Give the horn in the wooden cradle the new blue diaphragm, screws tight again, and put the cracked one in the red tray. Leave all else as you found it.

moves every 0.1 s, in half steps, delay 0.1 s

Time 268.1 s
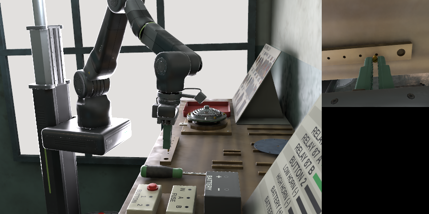C513 R501587493492600501484500401008e470479562

R501494503
hold
hold
R496506502
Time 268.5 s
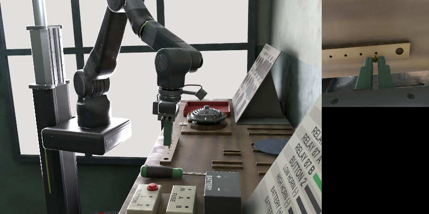C513 R501586493492600501484500401008e470479562

R493512503
R495512504
R498508503
R501504503
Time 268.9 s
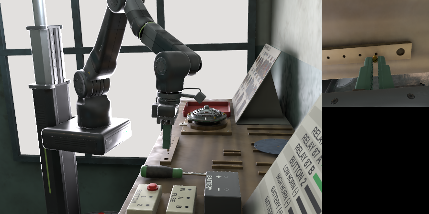C513 R500588493492600501484500401008e471480562

R499502502
R499502502
R499502502
R499502502
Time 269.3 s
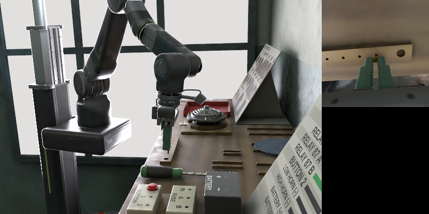C513 R500589493492600501484500401008e471480561

hold
R499502502
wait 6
R499496502
R499488502
R501478503
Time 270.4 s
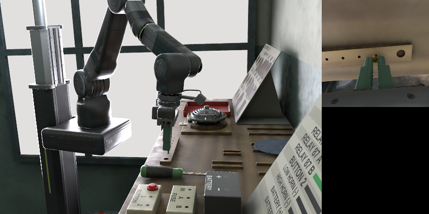C513 R500589493492600501484500401008e471480562

R503476502
R503484502
hold
hold
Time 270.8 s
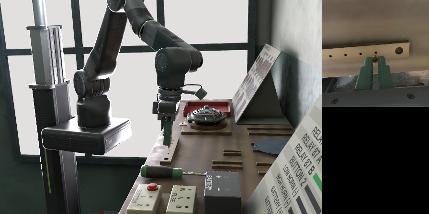C513 R501585493492600501484500401008e470479562

hold
R496506502
R493514503
R495514504
R498508503
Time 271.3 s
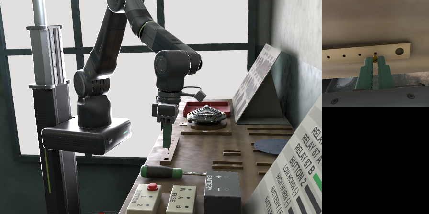C513 R500588493492600501484500401008e470479562

R498506503
R499504502
R499502502
R499502502
